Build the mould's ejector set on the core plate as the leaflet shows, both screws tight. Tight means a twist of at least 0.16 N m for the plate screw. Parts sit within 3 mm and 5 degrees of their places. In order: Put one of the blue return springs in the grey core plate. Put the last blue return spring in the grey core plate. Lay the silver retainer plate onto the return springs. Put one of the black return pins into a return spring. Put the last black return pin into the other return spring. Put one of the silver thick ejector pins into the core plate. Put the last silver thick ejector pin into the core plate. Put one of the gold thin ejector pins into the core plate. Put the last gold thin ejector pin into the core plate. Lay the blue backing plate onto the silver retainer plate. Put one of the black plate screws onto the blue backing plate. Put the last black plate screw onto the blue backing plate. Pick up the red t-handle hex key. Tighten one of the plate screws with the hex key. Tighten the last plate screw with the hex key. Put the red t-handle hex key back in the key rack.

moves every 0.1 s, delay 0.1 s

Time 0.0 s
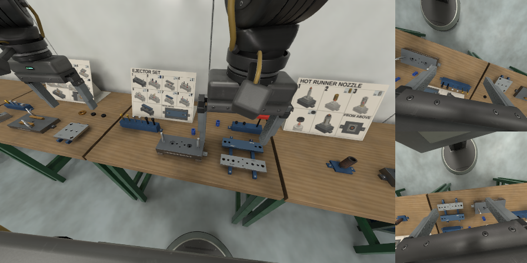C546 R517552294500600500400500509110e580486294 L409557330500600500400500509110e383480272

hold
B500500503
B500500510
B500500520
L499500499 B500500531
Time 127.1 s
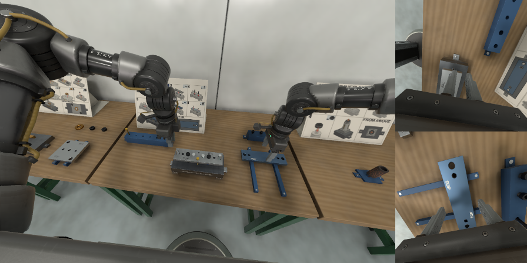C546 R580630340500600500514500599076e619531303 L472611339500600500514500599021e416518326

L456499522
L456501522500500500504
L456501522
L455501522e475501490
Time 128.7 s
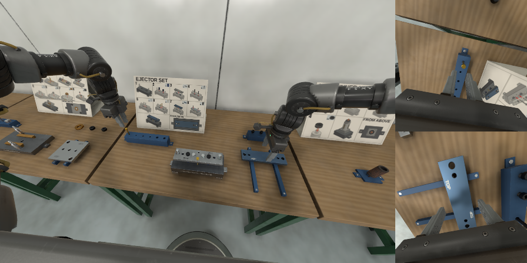C546 R580630340500600500514500599076e619531303 L406614372500600500515500599022e387524317

L498513502
L500508500
L501507500
L501510500
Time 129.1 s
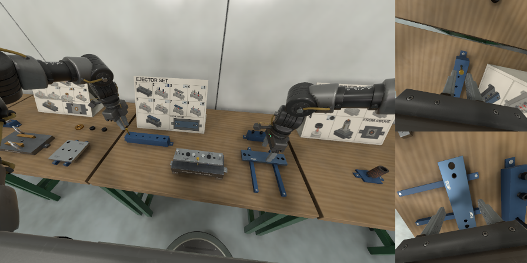C546 R580630340500600500514500599076e619531303 L405619373500600500515500599022e386529318

L500511500
L500511500
L499509500e497511501
L499507500
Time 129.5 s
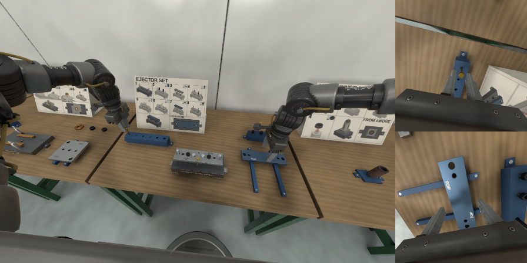C546 R580630340500600500514500599076e619531303 L406623373500600500514500599022e386531319

L499504500
hold
hold
L500500500500500500497
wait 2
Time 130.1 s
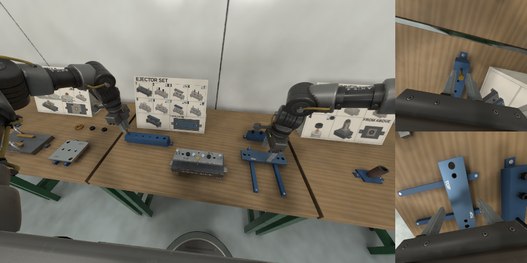C546 R580630340500600500514500599076e619531303 L405625373500600500514500599022e385534319

hold
L500500500500500500497
hold
L500499500500500500497
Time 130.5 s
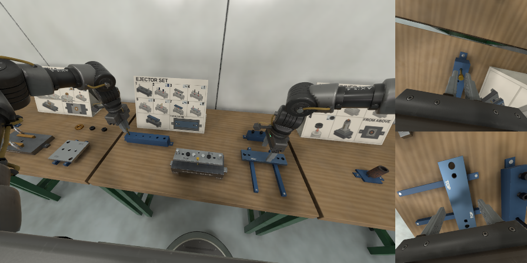C546 R580630340500600500514500599076e619531303 L405625373500600500514500599016e386534319

hold
L500500500500500500497
hold
hold
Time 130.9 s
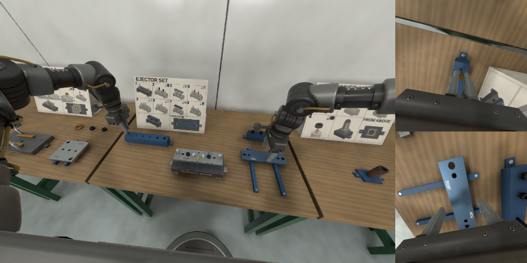C546 R580630340500600500514500599076e619531303 L405625373500600500514500599011e386534319

hold
L500498500500500500497
L501495500
L500490500
L500485499
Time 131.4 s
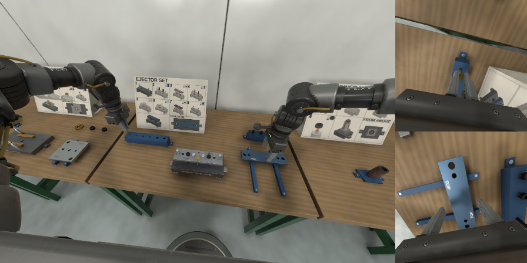C546 R580630340500600500514500599076e619531303 L405624373500600500514500599011e386533319

L500478500
L501473500
L501469500
L502464499
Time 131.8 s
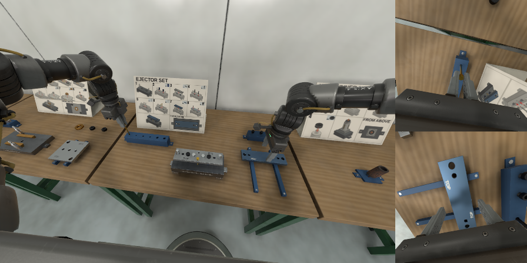C546 R580630340500600500514500599076e619531303 L405615373500600500514500599011e386529318

L506459497
L513457495e509469493
L524463490
L534471486e512472494
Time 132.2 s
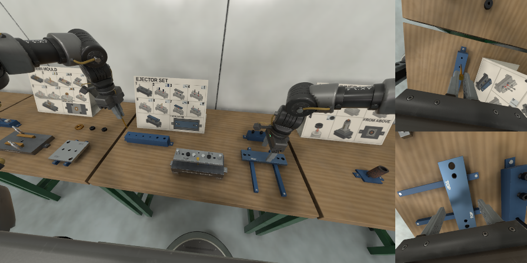C546 R580630340500600500514500599076e619531303 L409600372500600501514500599011e387520315

L542484481e513478496
L546492480
L547498480
L546498482
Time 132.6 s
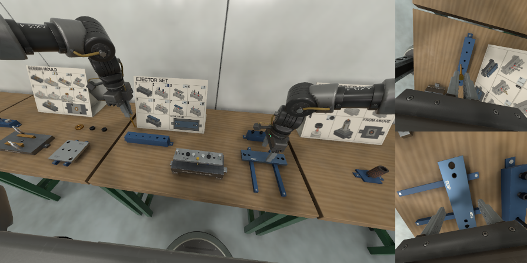C546 R580630340500600500514500599076e619531303 L425593365499600500514500599011e392511314

L546500482
L546500481e519495506
L546500481
L547499480
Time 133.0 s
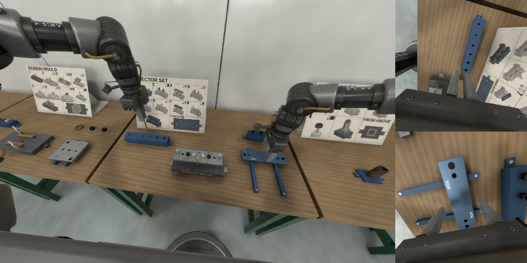C546 R580630340500600500514500599076e619531303 L443593358499600500514500599011e398510316

L547499480e526491506
L546499480e530486503
L546499480
L547499480
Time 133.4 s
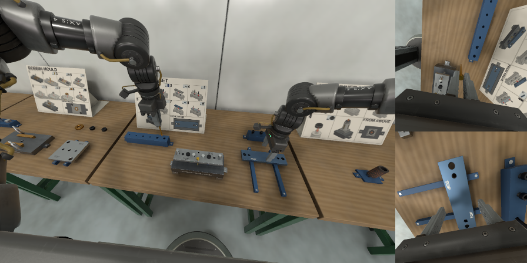C546 R580630340500600500514500599076e619531303 L461593350499600500514500599011e409506319

L547500480
L546500482e534497505
L547500482
L547499482
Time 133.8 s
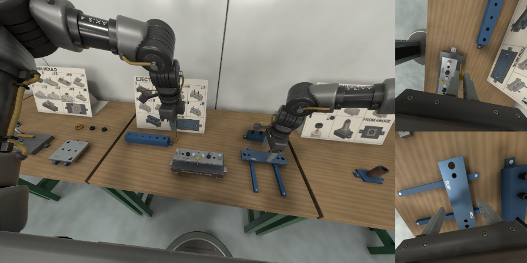C546 R580630340500600500514500599076e619531303 L479593343499600500514500599011e422505321

L543500482
L537500484
L530505487500500499500
L523509490e521504501
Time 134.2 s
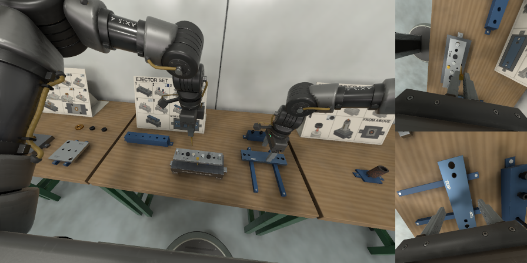C546 R580630340500600500514500599076e619531303 L495593336499600500514500599011e436505322

L516513493
L509513496
L504511499
L500508500
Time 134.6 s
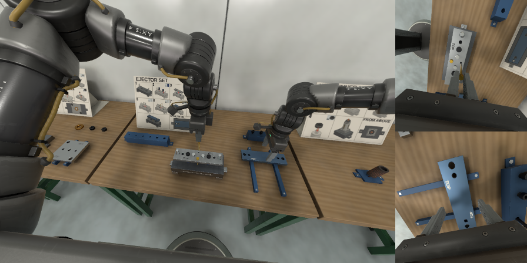C546 R580630340500600500514500599076e619531303 L501598334500600500514500599011e443507323

L499504500
hold
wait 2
L499501500
L499503499
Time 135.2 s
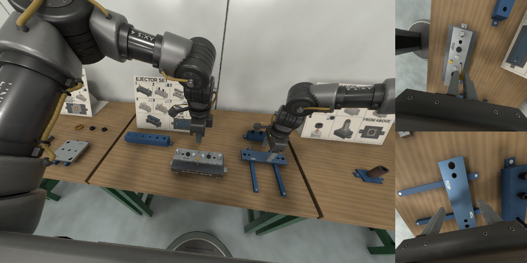C546 R580630340500600500514500599076e619531303 L501599334500600500514500599011e443508324

L499505499
L500506499
L500506500
L500506499
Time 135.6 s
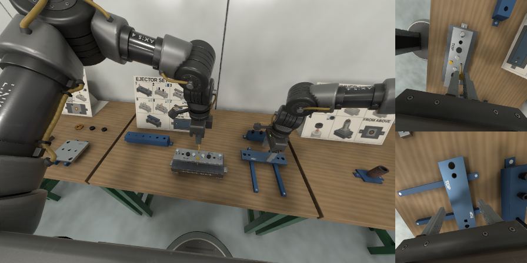C546 R580630340500600500514500599076e619531303 L501601334500600500514500599011e443510324

L500506500
L500507500
L500507500
L500507500
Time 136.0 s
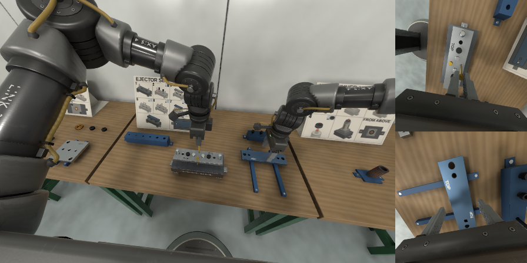C546 R580630340500600500514500599076e619531303 L501604334500600500514500599011e443511325

L500506500
L499506500
L499506499
L500507499
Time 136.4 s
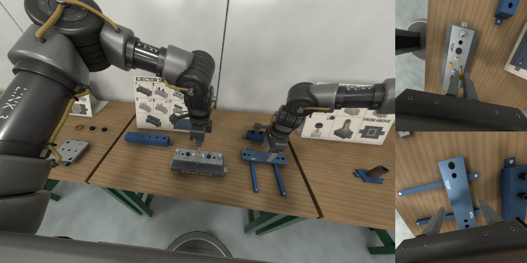C546 R580630340500600500514500599076e619531303 L500606334500600500514500599011e444513326

L500506500
L500506500
L499506500
L500506499
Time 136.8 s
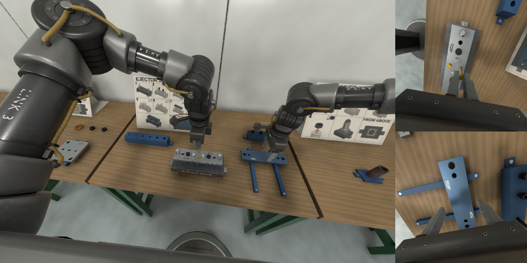C546 R580630340500600500514500599076e619531303 L500609334500600500514500599011e444515327

L500506500
L500506500
L500506500
L500506499
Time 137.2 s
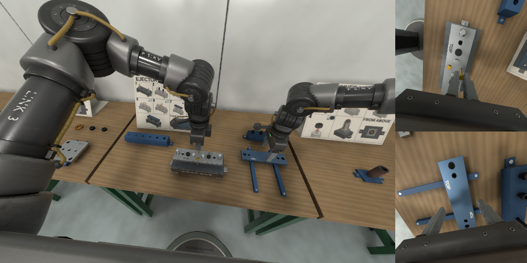C546 R580630340500600500514500599076e619531303 L500611334500600500514500599011e444517327

L500506499
L500506499
L500506499
L500507499
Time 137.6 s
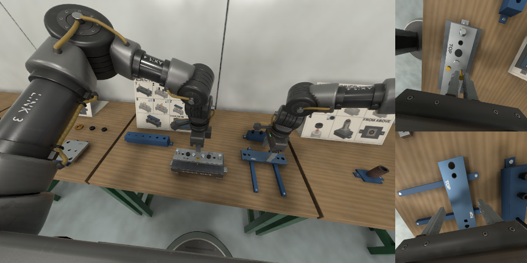C546 R580630340500600500514500599076e619531303 L500614334500600500514500599011e445518328

L500507499
L500507499
L500507499e502502501
L500507499
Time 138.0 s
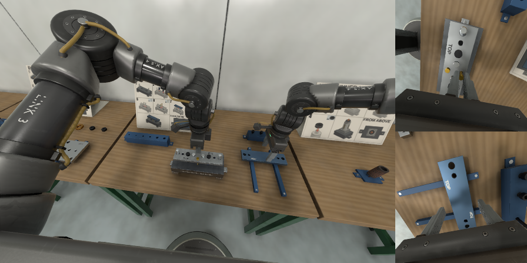C546 R580630340500600500514500599076e619531303 L500616333500600501514499599011e445520329

L500506499
L500506499
L500499500
L500497499
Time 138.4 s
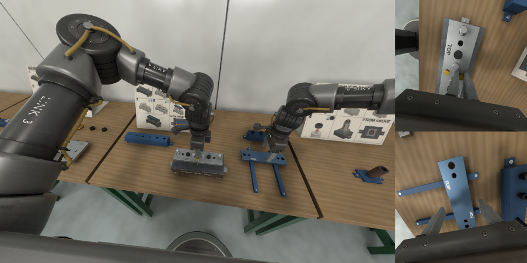C546 R580630340500600500514500599076e619531303 L500619334500600501514500599011e446522329

L500496499
hold
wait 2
L500500499500500500510
hold
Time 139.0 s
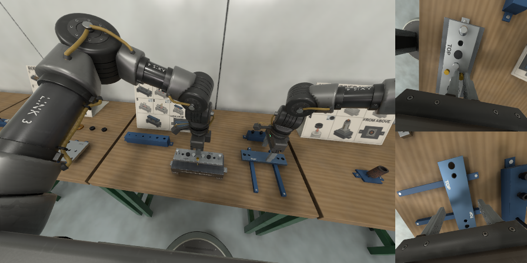C546 R580630340500600500514500599076e619531303 L500619333500600500514500599011e445521329

hold
hold
L500499500
L500496500
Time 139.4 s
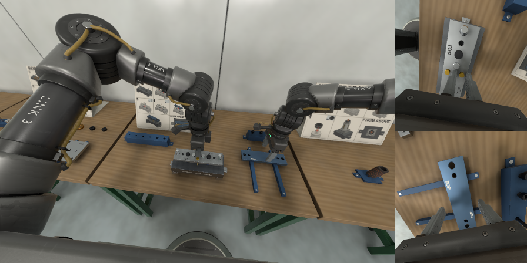C546 R580630340500600500514500599076e619531303 L500619333500600500514500599021e445521329

L500492500
L500493500
hold
hold
